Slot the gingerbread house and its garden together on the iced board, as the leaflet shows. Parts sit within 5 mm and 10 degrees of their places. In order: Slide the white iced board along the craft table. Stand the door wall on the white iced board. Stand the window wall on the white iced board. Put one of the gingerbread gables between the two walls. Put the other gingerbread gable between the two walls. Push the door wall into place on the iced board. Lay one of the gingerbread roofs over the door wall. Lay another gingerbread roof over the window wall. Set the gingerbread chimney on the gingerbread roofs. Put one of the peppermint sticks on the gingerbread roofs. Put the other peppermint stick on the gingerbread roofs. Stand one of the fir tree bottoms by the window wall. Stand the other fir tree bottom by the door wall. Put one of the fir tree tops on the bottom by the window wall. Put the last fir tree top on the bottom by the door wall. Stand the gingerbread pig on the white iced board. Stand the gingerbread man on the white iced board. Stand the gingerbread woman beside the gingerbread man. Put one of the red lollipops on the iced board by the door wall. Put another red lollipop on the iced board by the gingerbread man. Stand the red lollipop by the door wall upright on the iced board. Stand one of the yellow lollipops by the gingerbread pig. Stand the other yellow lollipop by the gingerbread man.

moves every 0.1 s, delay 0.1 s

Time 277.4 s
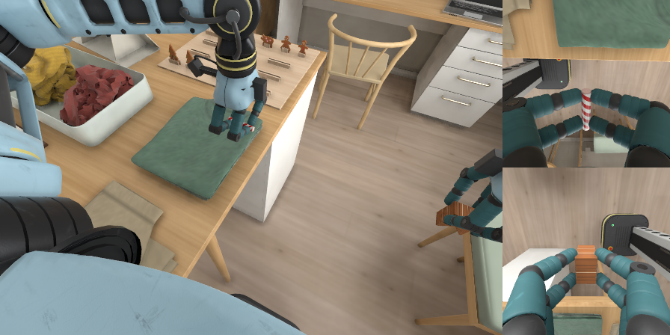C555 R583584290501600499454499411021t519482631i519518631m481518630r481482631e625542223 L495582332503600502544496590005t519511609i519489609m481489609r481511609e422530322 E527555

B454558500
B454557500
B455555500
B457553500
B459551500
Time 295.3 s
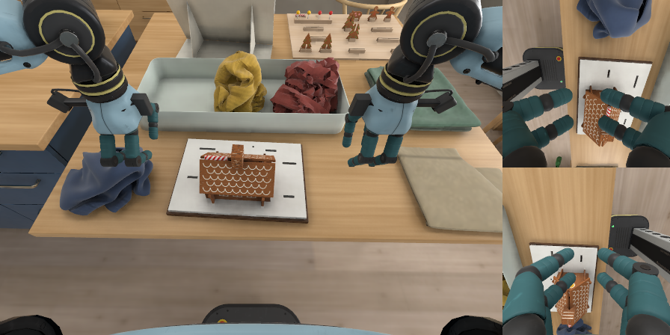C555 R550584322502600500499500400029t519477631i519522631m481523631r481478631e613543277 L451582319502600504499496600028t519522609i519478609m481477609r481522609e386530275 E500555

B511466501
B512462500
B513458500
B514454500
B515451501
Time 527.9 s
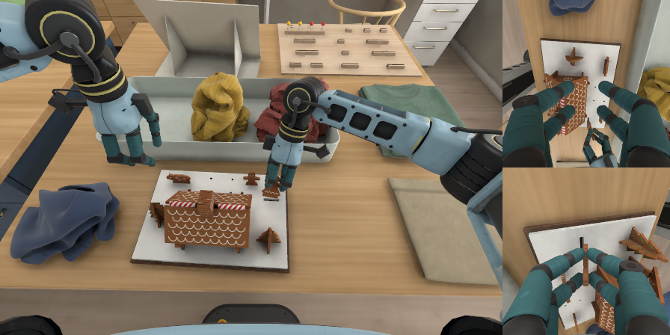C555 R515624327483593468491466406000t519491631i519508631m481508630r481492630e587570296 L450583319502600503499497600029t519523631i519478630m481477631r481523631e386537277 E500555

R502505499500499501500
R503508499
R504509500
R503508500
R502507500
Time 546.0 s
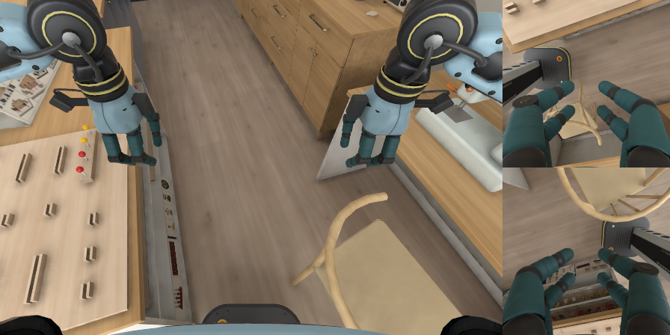C555 R549585321502600500499500400029t519477631i519522631m481523631r481477631e612550276 L450583320501600503499497600029t519523631i519478630m481477631r481523631e386537275 E500555

B527495514
B514498507
hold
hold
hold
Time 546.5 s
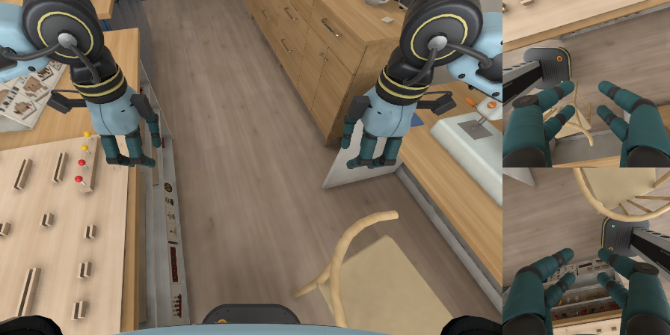C555 R549584320502600500499500400029t519477631i519522631m481523631r481477631e613549279 L450583319502600503499497600029t519523631i519478630m481477631r481523631e386537276 E500555

hold
hold
hold
hold
hold
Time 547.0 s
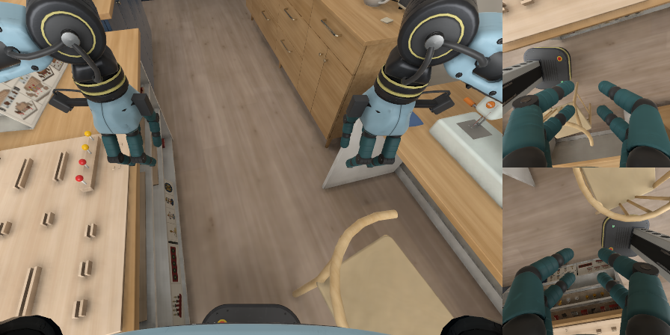C555 R549585321502600500499500400029t519477631i519522631m481523631r481477631e612550279 L450583319501600503499497600029t519523631i519478630m481477631r481523631e386537277 E500555

L481509506500502500500
L461519515500505500500t500501500i500499500r500501500
L446527522500507500500
L440528523501508500500m500499500
L439527522501508501500t500501500r500501500
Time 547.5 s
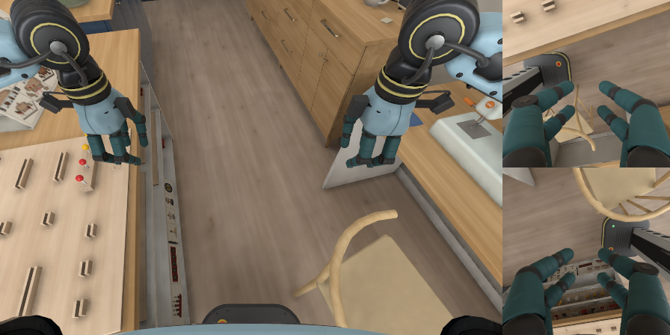C555 R549585321502600500499500400029t519477631i519522631m481523631r481477631e612550279 L438589325502600503504497600030t519523631i519477630m481477631r481523631e383541273 E500555

L439526522501507501500i500499500r500501500
L440526522501507501500
L439526522501507501500t500501500i500498500m500499500r500501500
L438527522501508501500
L438529522501508501500t500501500m500498500r500501500e500506500
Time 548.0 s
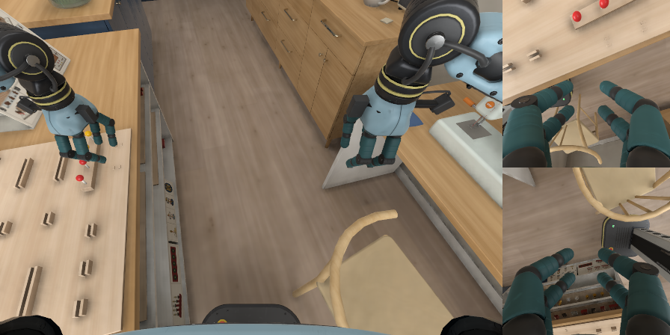C555 R549584321502600500499500400029t519477631i519522631m481523631r481477631e613550279 L413600335503600503515497599032t519524631i519476630m481476631r481524631e379546266 E500555

L441530522501508501500r500501500e502505504
L446531521501507501500e505505510
L456534518501505501500e506507512
L468535513
L481525508
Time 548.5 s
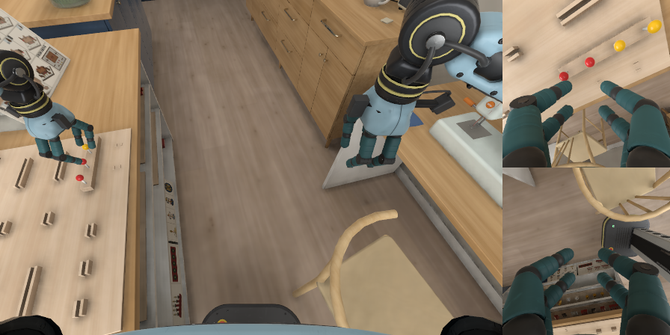C555 R549584321502600500499500400029t519477631i519522631m481523631r481477631e613550279 L390614344503600502525497597034t519525631i519475630m481474631r481525631e380549268 E500555

hold
hold
hold
hold
hold
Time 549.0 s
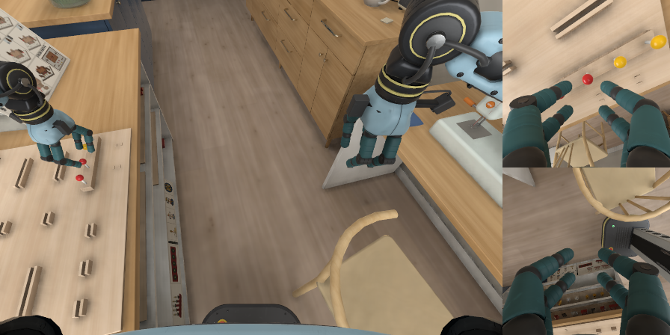C555 R549584321502600500499500400029t519477631i519522631m481523631r481477631e613550279 L387619345503600503525497597034t519525631i519475630m481474631r481525631e381550270 E500555

hold
hold
L502499500
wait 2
L501500499
hold
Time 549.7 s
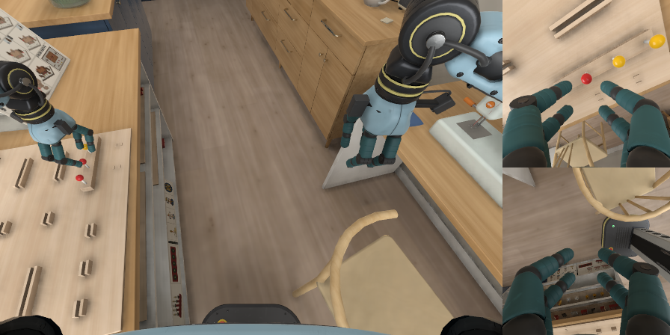C555 R549584321502600500499500400029t519477631i519522631m481523631r481477631e613550279 L387619345502600503525497597034t519525631i519475630m481474631r481525631e381550270 E500555

hold
hold
L502510498501500500500t500498500i500502500m500502500r500497500
L504520497t500495499i500507499m500508499r500492498
L504524497t500499500i500501500m500502500r500498500
L503521498t500496499i500506499m500507499r500493499
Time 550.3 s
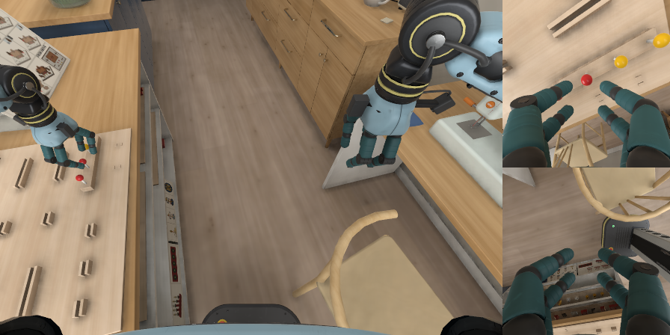C555 R549584321502600500499500400029t519477631i519522631m481523631r481477631e613550279 L387622345503600503525496597031t519523631i519476630m481476631r481523631e381551270 E500555

L502513499t500501501i500498501m500498501r500502501
hold
Lm500497501r500504501
hold
hold
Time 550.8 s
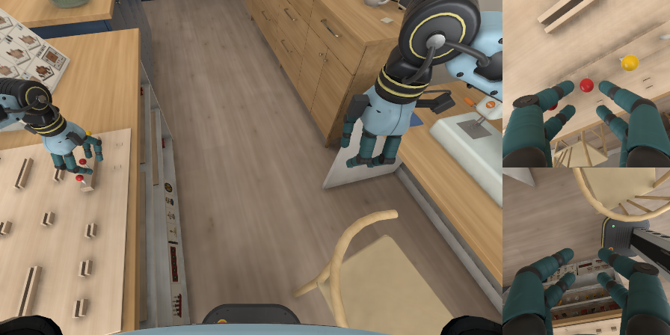C555 R549584321502600500499500400029t519477631i519522631m481523631r481477631e613550279 L388627345503600504525496597030t519523631i519477631m481477631r481522631e381553271 E500555

Lt500489500i500511500m500511500r500490500
Lt500496499i500505499m500505499r500495499
Lt500495500i500504500m500504500r500496500
Lt500495500i500505500m500505500r500495500
Lt500495500i500504500
Li500505500
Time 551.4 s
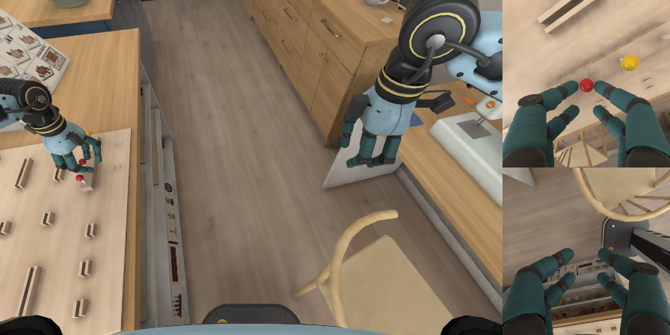C555 R549584321502600500499500400029t519477631i519522631m481523631r481477631e613550279 L388627345503600504525496597017t519516631i519483631m481483631r481517631e381553271 E500555

Lt500497499i500504499m500503499r500498499
Lt500494497i500509496m500506497r500494497
Lt500493497i500510495m500507496r500493496
Lt500492497i500512496m500508497r500492497
Lm500505498
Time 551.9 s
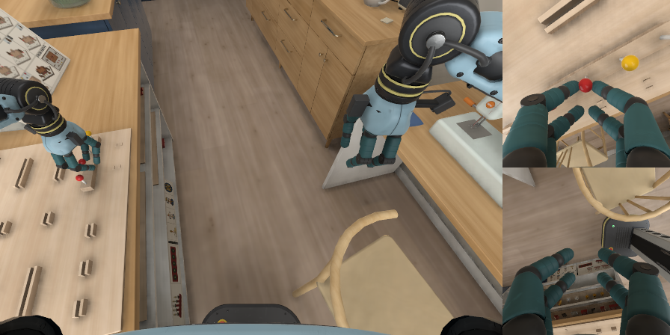C555 R549584321502600500499500400029t519477631i519522631m481523631r481477631e613550279 L388627345503600504525496597013t519513631i519484631m481491629r481509629e381553271 E500555

hold
Li500511496
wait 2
L501497499
L501495499
L501492499
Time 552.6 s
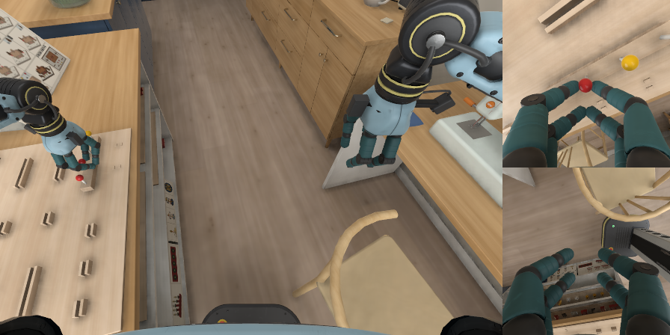C555 R549584321502600500499500400029t519477631i519522631m481523631r481477631e613550279 L388627345503600504525496597012t519513631i519485631m481493628r481507628e381553271 E500555

L501489499
L500480499
L501470499
L508460496500499500500
L517456492500498500500
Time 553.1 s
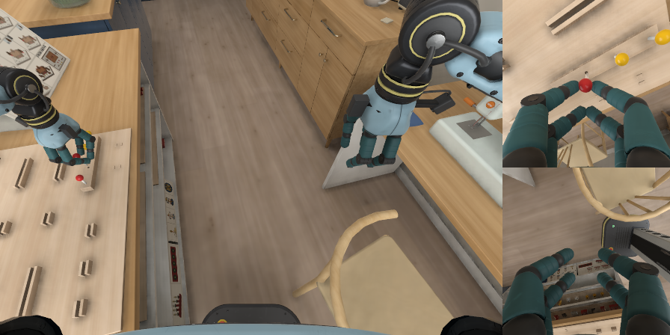C555 R549584321502600500499500400029t519477631i519522631m481523631r481477631e613550279 L388619345503600504525496597012t519513631i519485631m481493628r481507628e381551270 E500555

L533458486500496500500
L547463480499495500500
L555469475499493500500
L558472473499493500500e499489496
L559473471499493500500e500489499
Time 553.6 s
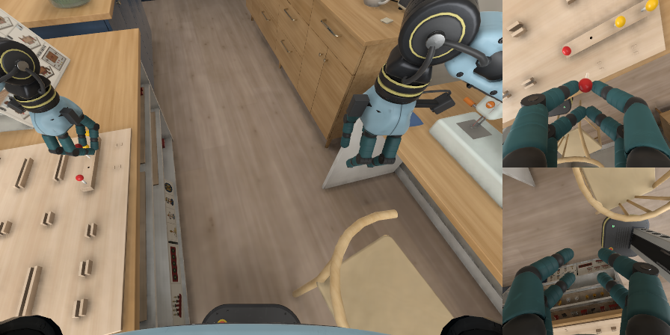C555 R549584321502600500499500400029t519477631i519522631m481523631r481477631e613550280 L404604338502600505518495598012t519513631i519485631m481493628r481507628e378548266 E500555

L559474470499493499500
L560474471499493499500
L560474473499493499500
L561474474499493499500
L560473475499492499500
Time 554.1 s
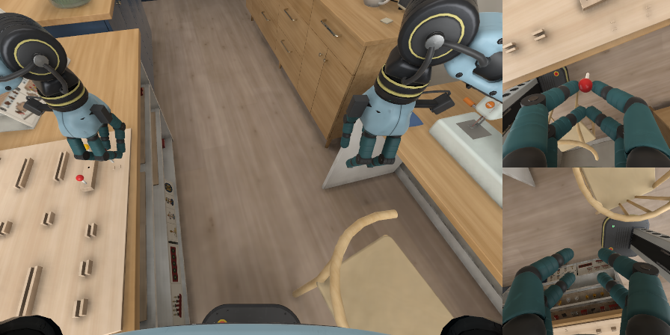C555 R549584321502600500499500400029t519477631i519522631m481523631r481477631e613550280 L429593327501600505508495600012t519513631i519485631m481493628r481507628e379544267 E500555

L560473474499492499500
L557474474499493499500
L541482481
L522490489t500494498i500512495
L507497495499499499500
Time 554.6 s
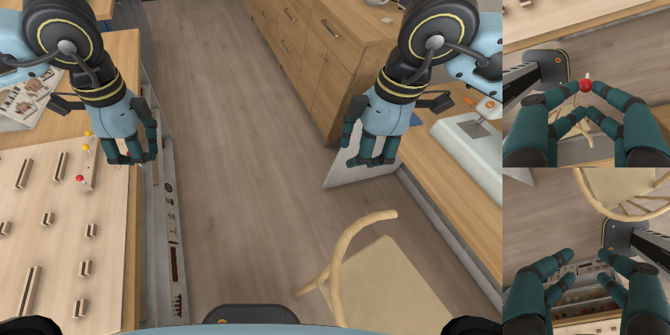C555 R549585321502600500499500400029t519477631i519522631m481523631r481477631e612550280 L450583318500600505499495600012t519513631i519485631m481493628r481507628e385538276 E500555

hold
hold
hold
hold
B499500501
B494503508
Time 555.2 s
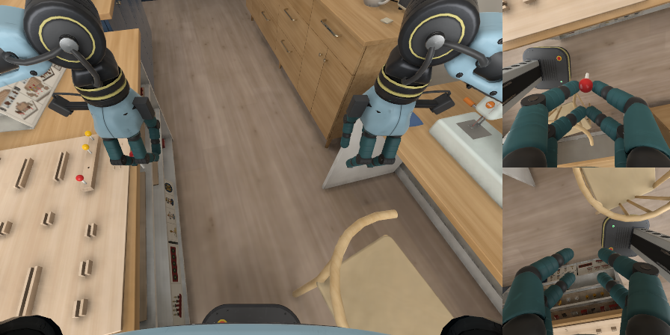C555 R549584321502600500499500400029t519477631i519522631m481523631r481477631e613550279 L451583318501600504498496600012t519513631i519485631m481493628r481507628e386538277 E500555

B484508520
B473513535
B462517549
B453521560
B446524568
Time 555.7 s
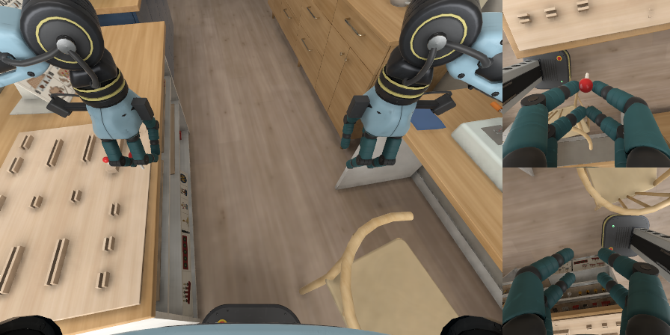C555 R549585320502600500499500400029t519477631i519522631m481523631r481477631e612549278 L451583317501600504498496600012t519513631i519485631m481493628r481507628e385538275 E500555

B443525573
B442525574
B444524572
B448522566
B455519558
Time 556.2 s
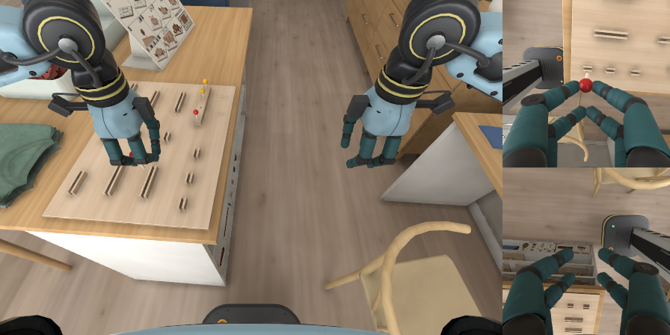C555 R550584321502600500499500400029t519477631i519522631m481523631r481477631e613550279 L451583317502600504498496600012t519513631i519485631m481493628r481507628e387538277 E500555

B464516547
B475512533
B486507518
B497504507
B507508505
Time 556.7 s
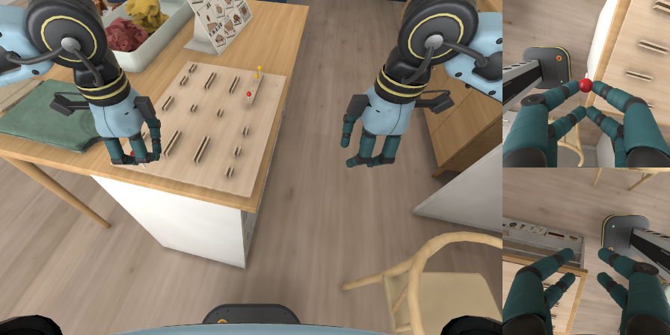C555 R550584322502600500499500400029t519477631i519522631m481523631r481477631e613550281 L452583318502600505498495600012t519513631i519485631m481493628r481507628e387538279 E500555

B515517509
B522526516
B528534521
B533541526
B536547529
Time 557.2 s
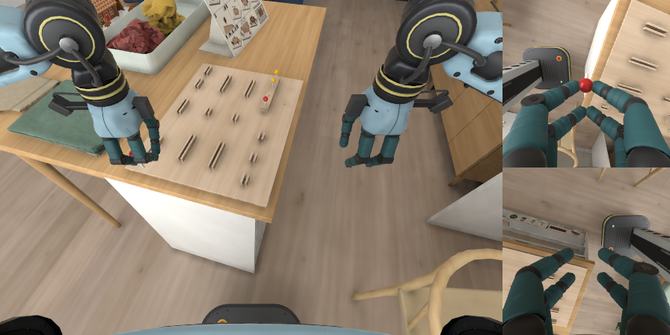C555 R549585322502600500499500400029t519477631i519522631m481523631r481477631e611550281 L450583318501600504498496600012t519513631i519485631m481493628r481507628e385538277 E500555

B539551531
B541552532
B541552532
B540551532
B538548530
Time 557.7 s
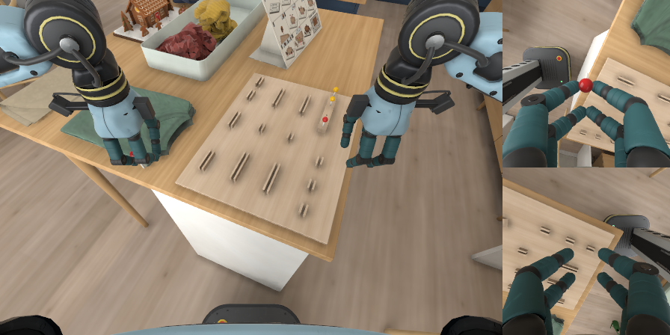C555 R549585321502600500499500400029t519477631i519522631m481523631r481477631e612550279 L451583318501600504498496600012t519513631i519485631m481493628r481507628e386538277 E500555

B534543527
B529536522
B523528518
L504498497500500501500 B516520512
B508511507
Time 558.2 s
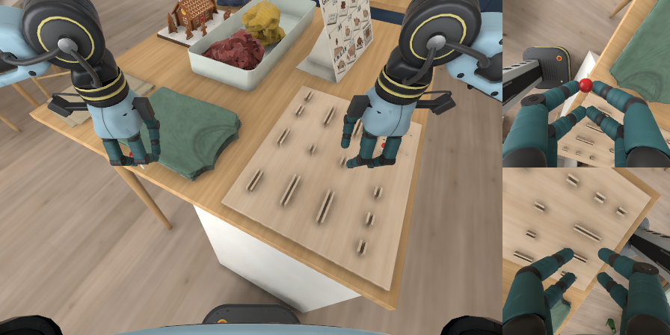C555 R550584321502600500499500400029t519477631i519522631m481523631r481477631e614549278 L452583317502600504498496600012t519513631i519485631m481493628r481507628e387538276 E500555

hold
hold
hold
hold
hold
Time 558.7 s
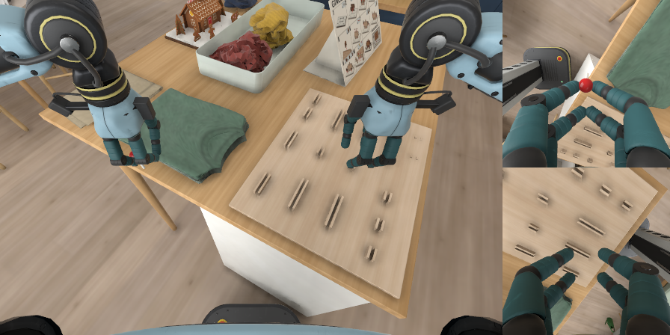C555 R549584321502600500499500400029t519477631i519522631m481523631r481477631e612550280 L451582318501600504498496600012t519513631i519485631m481493628r481507628e386538278 E500555

hold
hold
hold
hold
hold
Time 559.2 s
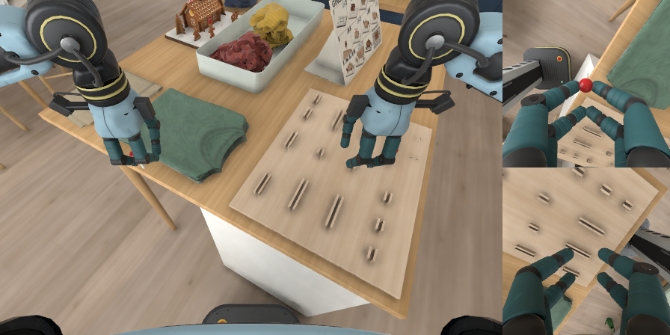C555 R549584321502600500499500400029t519477631i519522631m481523631r481477631e613550279 L451583318501600504498496600012t519513631i519485631m481493628r481507628e386538277 E500555

hold
R515509510500495500500
R530519521500490500500t500499500i500501500m500501500
R543527530500487500500
R547530533500485500500r500499500
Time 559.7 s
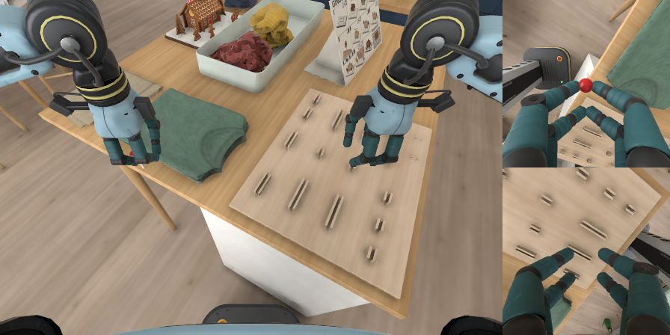C555 R553587324502600500504500400030t519477631i519523631m481523631r481477631e614551278 L451583318501600504498496600012t519513631i519485631m481493628r481507628e387538277 E500555

R548530534501485499500i500501500
R547530534501485499500t500499500i500501500m500501500
R548529534501485499500i500501500
R548529533501485499500i500501500m500501500r500499500
R549529532502485499500i500501500
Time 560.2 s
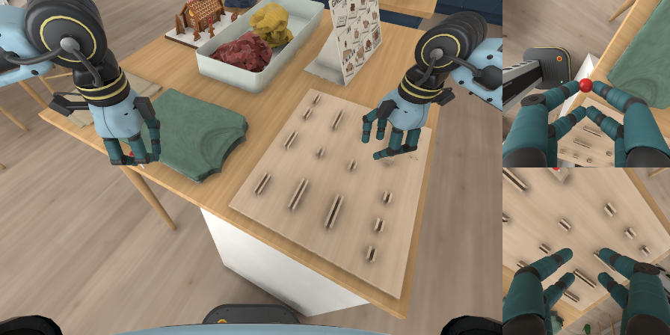C555 R572600339501600499525499403032t519476631i519524631m481524631r481476631e616554274 L451583318501600504498496600012t519513631i519485631m481493628r481507628e386538277 E500555

R549529531502485499500t500499500i500501500m500501500r500499500
R547529531502485499500i500501500
R543531529501486499500
R534534523
R524535517501495499500
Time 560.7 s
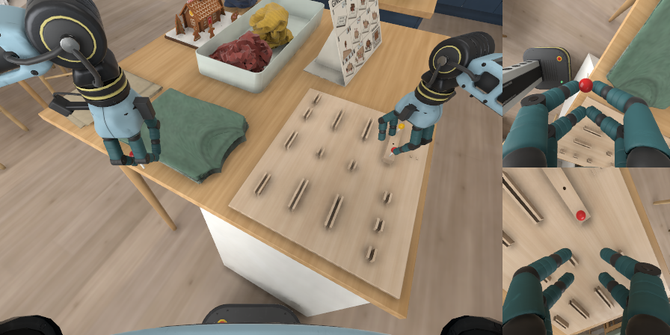C555 R591612352501600500545499411035t519474631i519525631m481525632r481475631e614558276 L451583318501600504498496600012t519513631i519485631m481493628r481507628e386538277 E500555

R513526509
hold
hold
hold
hold
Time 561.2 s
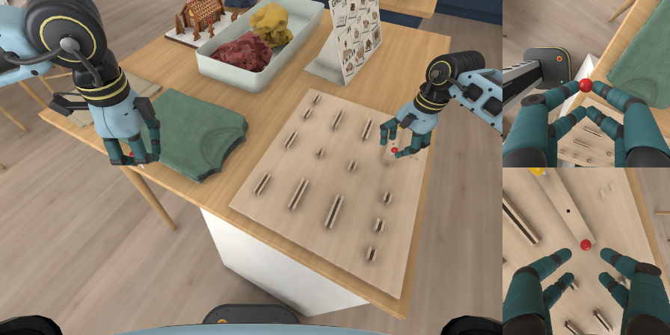C555 R597622356502600500549499413035t519474631i519525631m481525632r481475631e612561279 L451583317501600504498496600012t519513631i519485631m481493628r481507628e386538277 E500555

hold
hold
hold
R499499500
hold
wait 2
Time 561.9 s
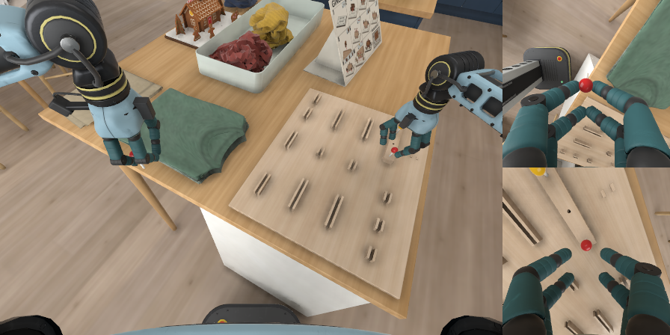C555 R597622357502600501549499413035t519474631i519525631m481525632r481475631e612561279 L451583317501600504498496600012t519513631i519485631m481493628r481507628e386538277 E500555

R500508499501500500500t500501499i500498499m500498499r500502499
R500516499501501500500t500505499i500493498m500493498r500507498
R500520499t500501500i500499500m500499500r500501500
R500518499t500503499i500496499m500495499r500505499
Rt500500501i500502501m500502501r500498501
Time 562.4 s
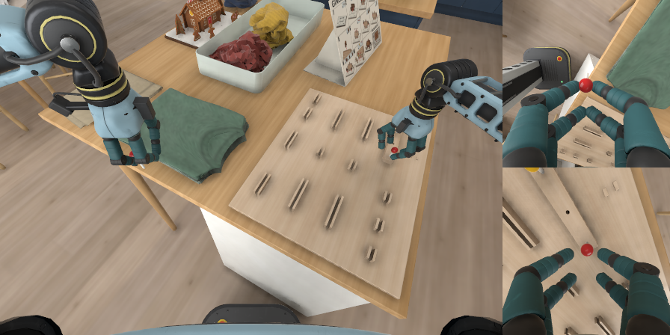C555 R597627357502600501548500412029t519477631i519522630m481522631r481479631e611562279 L451583318501600504498496600012t519513631i519485631m481493628r481507628e386538277 E500555

R499505499
Rt500499501
hold
hold
Rt500506500i500494500m500494500r500506500
Rt500511500i500489500m500489500r500511500
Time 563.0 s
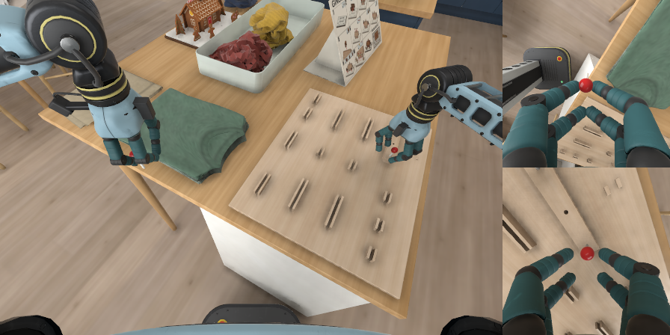C555 R597629357502600501548500412030t519477631i519523631m481523631r481477631e611563279 L451583317501600504498496600012t519513631i519485631m481493628r481507628e386538277 E500555

Rt500504499i500495499m500494499r500506499
Rt500505500i500496500m500496500r500504500
Rt500503499i500498499m500497499r500502499
Rt500507498i500492498m500493498r500507498
Rt500507497i500489496m500490496r500510496
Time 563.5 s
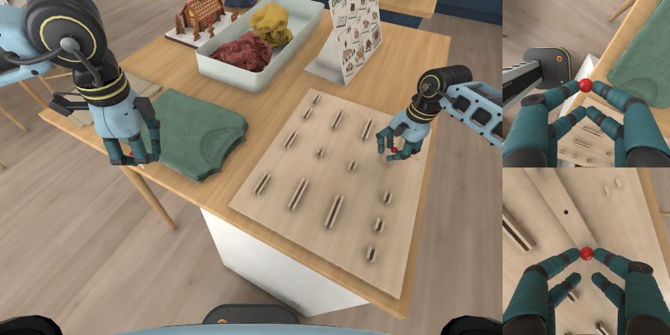C555 R597629357502600501548500412015t519485631i519517631m481514631r481486631e611563279 L451583317501600504498496600012t519513631i519485631m481493628r481507628e386538277 E500555

hold
Rt500506498i500489496
hold
hold
R500497499
